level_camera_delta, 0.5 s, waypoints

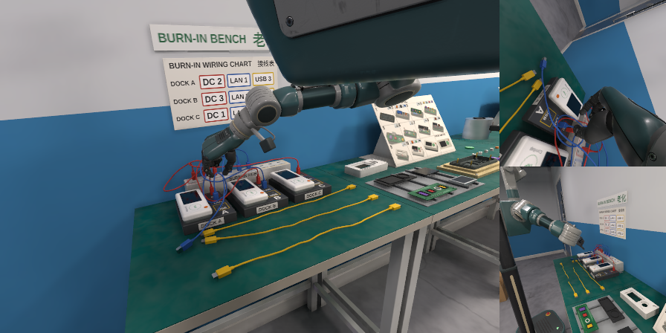R -101 206 599, -17 85 50, -95 -1 -30, 12, tips 15 28 125, 15 66 126, 7 44 74, -10 40 66, -22 39 59. Base. Camera 345, -2 31 95, 100 7 0

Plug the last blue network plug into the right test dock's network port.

R482509452458551511499t500500500i500501500m500500500r500500500l500500499
